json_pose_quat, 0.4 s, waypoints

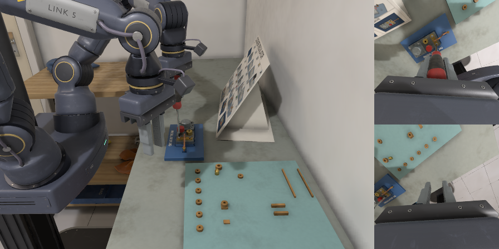R 408 -276 1046, 0 0 -100, -49 -87 0, 26. L 436 16 1033, 0 0 -100, -57 -82 0, 29. Base. Camera 498 -761 1350, -4 88 -47, 100 2 -4
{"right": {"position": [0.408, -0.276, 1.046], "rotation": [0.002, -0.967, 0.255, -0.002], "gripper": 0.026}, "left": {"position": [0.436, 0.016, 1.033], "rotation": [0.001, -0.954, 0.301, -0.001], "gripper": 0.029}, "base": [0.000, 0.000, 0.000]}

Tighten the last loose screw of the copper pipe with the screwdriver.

{"right": {"position": [0.408, -0.276, 1.045], "rotation": [0.002, -0.967, 0.254, 0.000]}, "left": {"position": [0.437, 0.017, 1.031], "rotation": [0.001, -0.694, 0.720, -0.001], "gripper": 0.001}}
